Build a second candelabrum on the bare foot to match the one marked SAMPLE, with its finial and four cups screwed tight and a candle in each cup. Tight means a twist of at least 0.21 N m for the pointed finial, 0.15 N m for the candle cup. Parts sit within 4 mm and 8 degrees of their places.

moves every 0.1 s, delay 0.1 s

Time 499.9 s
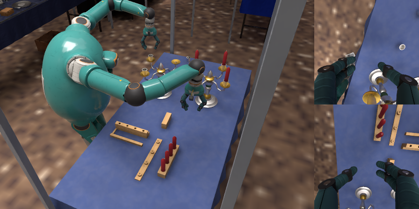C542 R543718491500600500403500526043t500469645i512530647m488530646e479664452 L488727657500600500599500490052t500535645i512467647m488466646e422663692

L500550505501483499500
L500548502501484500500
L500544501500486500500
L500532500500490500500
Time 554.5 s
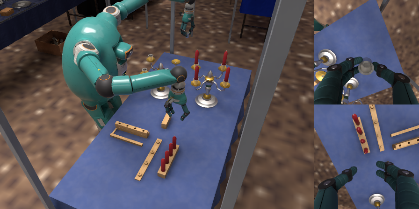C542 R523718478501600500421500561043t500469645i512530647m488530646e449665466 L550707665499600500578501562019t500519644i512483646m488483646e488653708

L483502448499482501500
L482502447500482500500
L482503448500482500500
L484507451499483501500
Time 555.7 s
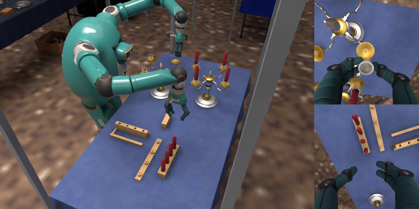C542 R523718478501600500421500561043t500469645i512530647m488530646e449665466 L534715616499600499530502595019t500519644i512483646m488483646e503653684

L499502498
hold
hold
hold
L496503502
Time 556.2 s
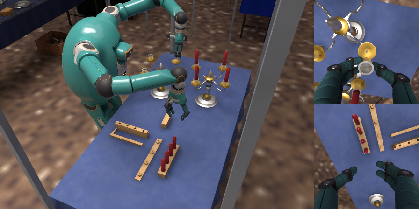C542 R523718478500600500421500561043t500469645i512530647m488530646e449665466 L534716615499600498529502596019t500519644i512483646m488483646e503654684

L491507503
L489511503
L490512503500500499500
L495509502
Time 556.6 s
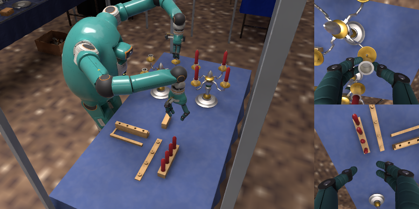C542 R523718478500600500421500561043t500469645i512530647m488530646e449665466 L531719616499600498529502596019t500519644i512483646m488483646e502655686

L498504500
L500502500
L500501500
L500501500
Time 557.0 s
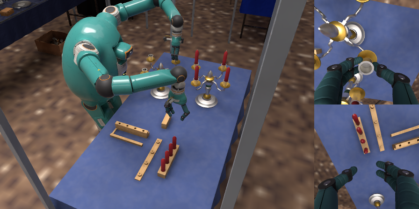C542 R523718478500600500421500561043t500469645i512530647m488530646e449665466 L529721616499600498529502596019t500519644i512483646m488483646e502656687

hold
hold
Li500519491
hold
hold
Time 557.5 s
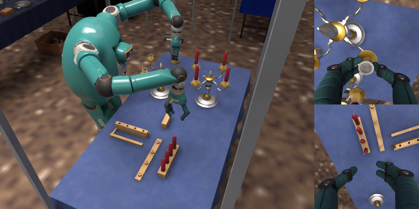C542 R523718478500600500421500561043t500469645i512530647m488530646e449665466 L529722616499600498529502596019t500520644i512483646m488483646e502656687

L500500500
L500502500
L500503500
L500504500
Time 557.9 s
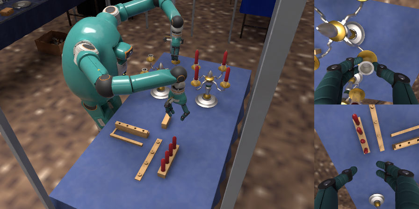C542 R523718478500600500421500561043t500469645i512530647m488530646e449665466 L529722616499600498529502596019t500520644i512483646m488483646e502656687

L501504500
L500503500
L500501500
L500501500
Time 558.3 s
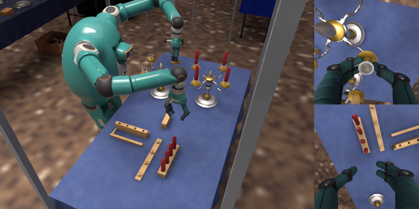C542 R523718478500600500421500561043t500469645i512530647m488530646e449665466 L530724616500600498529502596019t500520644i512483646m488483646e503657687

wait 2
L500500500500522500500t500473486i500522490m500522491
L501500500500544499500t500471485i500523489
L501500499500553499500i500524489m500523490
L501500499500553499500
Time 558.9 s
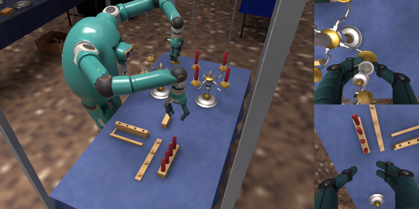C542 R523718478500600500421500561043t500469645i512530647m488530646e449665466 L530724616499600498558502582019t500519644i512483646m488483646e503658687

L501500499499553499500
L500500499499553499500
L500500499499554498500e500501500
L500500500500554498500
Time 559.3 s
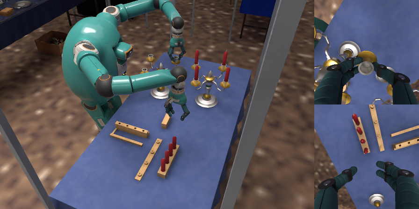C542 R523718478500600500421500561043t500469645i512530647m488530646e449665466 L530724616499600498599501516019t500519644i512483646m488483646e503660687

L500500499500554498500
L500500499500553499500
L500500499499553499500
L500500499499554499500
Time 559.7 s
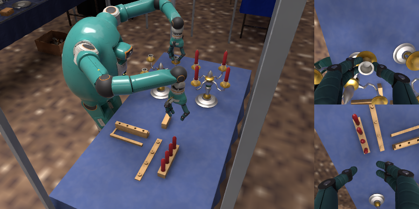C542 R523718478500600500421500561043t500469645i512530647m488530646e449665466 L530724616499600498580500440019t500519644i512484646m488483646e503661687

L500500500499554498500
L499500500499553498500e500500501
L499500500499553498500
L499500500499553499500
